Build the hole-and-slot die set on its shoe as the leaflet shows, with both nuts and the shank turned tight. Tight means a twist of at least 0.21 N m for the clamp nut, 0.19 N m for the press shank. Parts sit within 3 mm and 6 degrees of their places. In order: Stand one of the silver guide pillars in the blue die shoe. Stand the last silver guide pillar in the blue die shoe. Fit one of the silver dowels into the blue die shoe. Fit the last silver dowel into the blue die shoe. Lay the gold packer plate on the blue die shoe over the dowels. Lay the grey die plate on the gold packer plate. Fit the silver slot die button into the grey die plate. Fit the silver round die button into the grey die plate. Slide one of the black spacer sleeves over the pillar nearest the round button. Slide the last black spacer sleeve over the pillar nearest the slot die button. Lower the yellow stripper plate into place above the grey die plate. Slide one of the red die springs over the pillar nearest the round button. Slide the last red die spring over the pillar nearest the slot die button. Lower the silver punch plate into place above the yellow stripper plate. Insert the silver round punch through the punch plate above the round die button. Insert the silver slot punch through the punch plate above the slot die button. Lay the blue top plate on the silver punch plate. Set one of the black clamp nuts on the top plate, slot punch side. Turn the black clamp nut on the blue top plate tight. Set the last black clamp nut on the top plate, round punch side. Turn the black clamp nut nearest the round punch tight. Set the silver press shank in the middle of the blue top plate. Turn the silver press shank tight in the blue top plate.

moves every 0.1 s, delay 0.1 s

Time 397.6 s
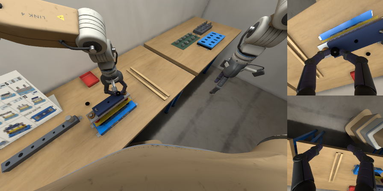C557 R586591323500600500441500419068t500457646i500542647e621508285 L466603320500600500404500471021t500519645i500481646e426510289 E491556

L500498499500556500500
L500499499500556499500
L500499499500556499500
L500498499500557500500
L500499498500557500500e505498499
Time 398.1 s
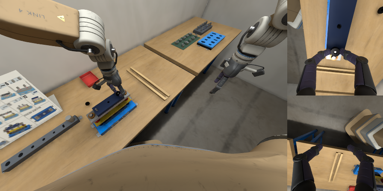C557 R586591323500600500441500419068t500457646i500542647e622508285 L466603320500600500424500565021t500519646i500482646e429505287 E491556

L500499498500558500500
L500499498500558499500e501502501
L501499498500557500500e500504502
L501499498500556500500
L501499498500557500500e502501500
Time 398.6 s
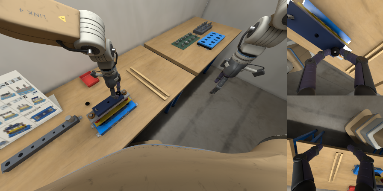C557 R586591323500600500441500419068t500457646i500542647e622509285 L465603320499600500516500599021t500519646i500482646e431504286 E491556

L501499498500558499500e499503501
L500499497500556499500e499503501
L500499497500556500500e501502501
L500499497500557500500e501503502
L500499497500558500500
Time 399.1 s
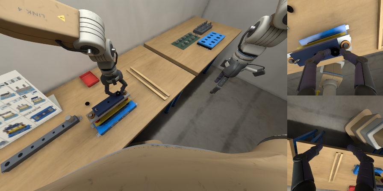C557 R586590323500600500441500419068t500457646i500542647e622508285 L465603321499600500592500539021t500519646i500482646e431503286 E491556

L500499497500557500500e501502501
L500499497500558500500e500505502
L500499497499556500500
L499499497499556500500
L499499497500557500500
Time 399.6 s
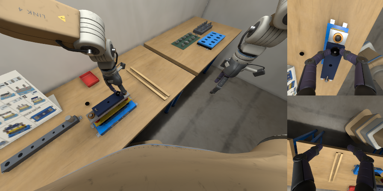C557 R586590323500600500441500419068t500457646i500542647e622508285 L466603321500600500581500442021t500519646i500482646e431503285 E491556

L499499497500544500500
L499499497500524500500
hold
hold
hold
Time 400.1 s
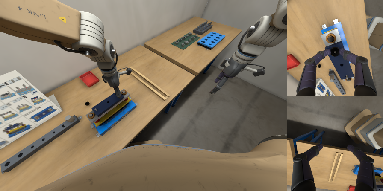C557 R586590323500600500441500419068t500457646i500542647e621508285 L466603321500600501543501410021t500519646i500481646e433500284 E491556

Lt500492497i500512496
Lt500501500i500501500
L499499498t500502500i500498500
Lt500504500i500497500
Lt500506500i500495499
Li500494499
Li500496500
hold
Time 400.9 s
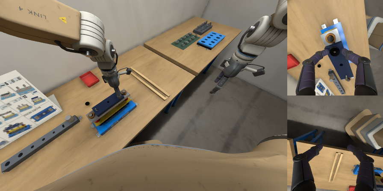C557 R586590323500600500441500419068t500457646i500542647e621508285 L466603321500600500543500410034t500525646i500475646e433500284 E491556

L499498499500488500500
L499498499500466500500
L499499499500449499500i500501500
L499499498500443500500
L499499498500443500500t500501500
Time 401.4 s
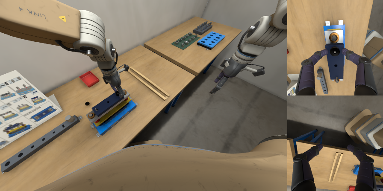C557 R586590323500600500441500419068t500457646i500542647e621508285 L466603321500600500582500442036t500526646i500473646e430504286 E491556

L500499498500442500500
L499499498500442500500
L499499499500443500500
L499499499500442500500
L499499499500443500500
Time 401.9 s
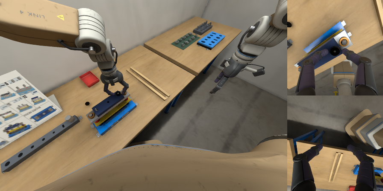C557 R586590323500600500441500419068t500457646i500542647e621508285 L466603321500600500595500531037t500527646i500474646e427508288 E491556

L499499498500442501500
L499499498500443501500
L500499498500443500500e501508503
L499499498500443500500e501503501
L499499498500443500500e503500500
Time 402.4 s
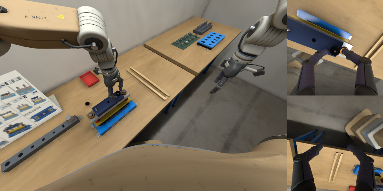C557 R586590323500600500441500419068t500457646i500542647e621508285 L466603321500600500522500597037t500527646i500474646e425514290 E491556

L499499499500442500500e502501500
L499499499500442500500e503499500
L499499499500442500500
L499498498500442500500e502502501
L499499498500443500500e502500500
